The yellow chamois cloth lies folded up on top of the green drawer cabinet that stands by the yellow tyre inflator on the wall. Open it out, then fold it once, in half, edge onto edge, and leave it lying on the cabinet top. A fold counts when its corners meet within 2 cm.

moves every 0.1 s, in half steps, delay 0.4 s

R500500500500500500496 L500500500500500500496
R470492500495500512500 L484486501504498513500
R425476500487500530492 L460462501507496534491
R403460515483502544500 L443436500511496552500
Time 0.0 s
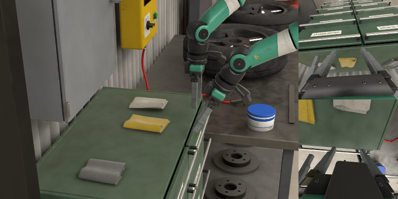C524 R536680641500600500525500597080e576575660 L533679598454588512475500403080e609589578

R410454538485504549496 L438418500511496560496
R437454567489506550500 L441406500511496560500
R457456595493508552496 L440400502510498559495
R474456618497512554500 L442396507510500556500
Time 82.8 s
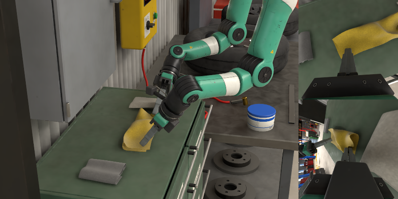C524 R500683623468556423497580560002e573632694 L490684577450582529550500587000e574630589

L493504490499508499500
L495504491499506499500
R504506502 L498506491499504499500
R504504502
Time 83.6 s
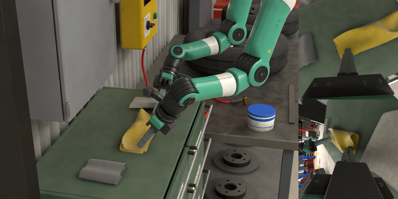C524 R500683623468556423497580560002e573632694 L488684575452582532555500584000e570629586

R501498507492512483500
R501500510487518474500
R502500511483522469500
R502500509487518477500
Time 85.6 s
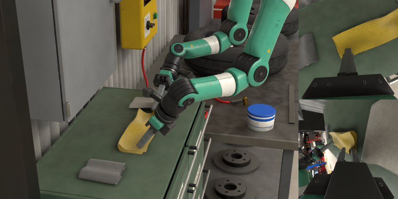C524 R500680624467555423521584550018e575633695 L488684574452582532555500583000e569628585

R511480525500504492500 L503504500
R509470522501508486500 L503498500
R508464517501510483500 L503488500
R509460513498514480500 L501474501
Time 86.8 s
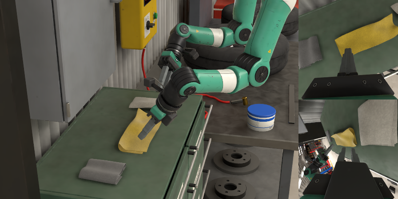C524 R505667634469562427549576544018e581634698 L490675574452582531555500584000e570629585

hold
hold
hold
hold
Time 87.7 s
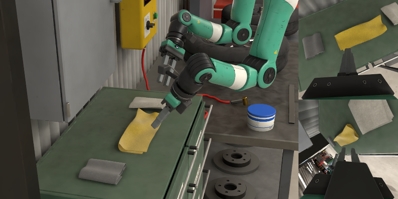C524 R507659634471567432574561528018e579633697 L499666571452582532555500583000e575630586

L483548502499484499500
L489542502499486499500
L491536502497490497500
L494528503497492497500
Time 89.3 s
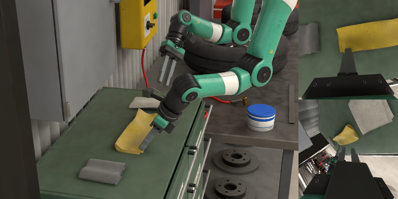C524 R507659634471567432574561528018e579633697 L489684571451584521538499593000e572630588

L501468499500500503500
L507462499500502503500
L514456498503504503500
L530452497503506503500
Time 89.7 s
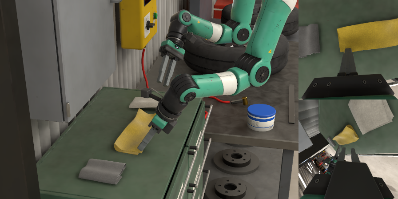C524 R507659634471567432574561528018e579633697 L489684571451585521539499592000e571630587

L544446495503506503500
L560440495501508504500
L564438496501510504500
L548454497
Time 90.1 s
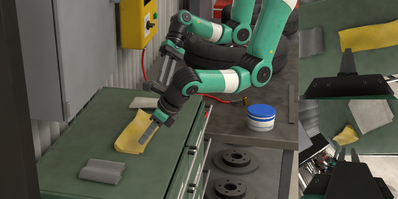C524 R507659634471567432574561528018e579633697 L490678571450584522540500592000e572630587

hold
L506494500501502499500
hold
hold
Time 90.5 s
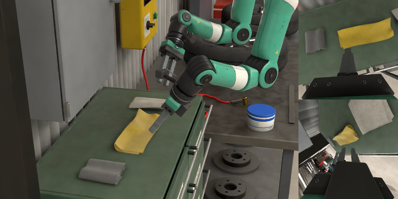C524 R507659634471567432574561528018e579633697 L499667570448582524543500590000e577631588

R510496499500498500512 L512494495501500501516
R520490498500494500525 L525488489503500503532
R530486497500492500500 L535484485503500506500
R530486497500492500520 L536484484503500506536
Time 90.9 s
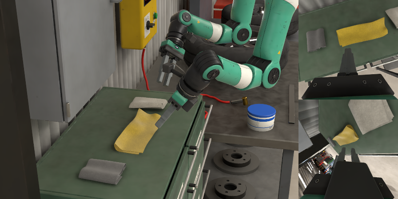C524 R507659634471567432574561528018e579633697 L502665570449582526545500589000e578632588

R530486497500494500500 L536484486
R528486499500494500513 L536484484503500503523
R528486499500494500500 L536484486503500503500
R528486499500492500512 L536484484504502504518
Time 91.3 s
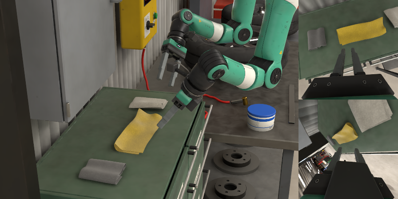C524 R509658634473567431574561530043e580634697 L505663568447581527545500589026e580632588

R530486497500492500500 L536484486503502506500
R527488497500492500500 L535484485503500506500
R520490498 L525490491
hold
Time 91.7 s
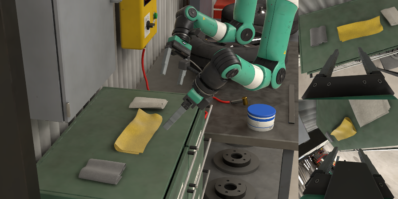C524 R515655634475567430572561533068e582634698 L512660566445579528545500589064e583632589

hold
hold
hold
hold
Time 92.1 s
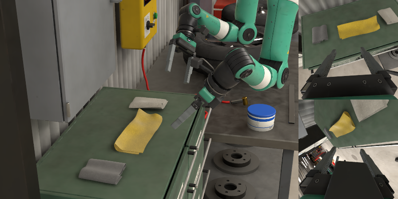C524 R519653633478567429571561536080e584634698 L518657563443577529545500589080e585633589

hold
hold
hold
hold
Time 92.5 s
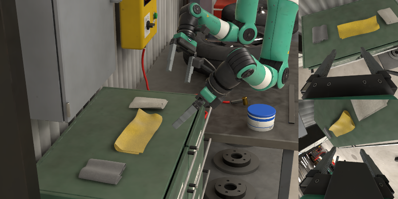C524 R520653633479567429571561536080e584634698 L518657563443577529545500589080e586633589

hold
hold
hold
hold
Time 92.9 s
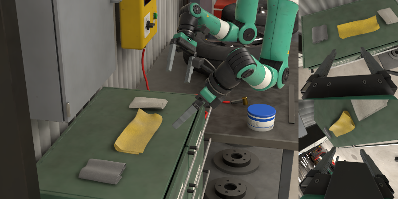C524 R520653633479567429571561536080e584634698 L518657563443577529545500589080e585633589

done
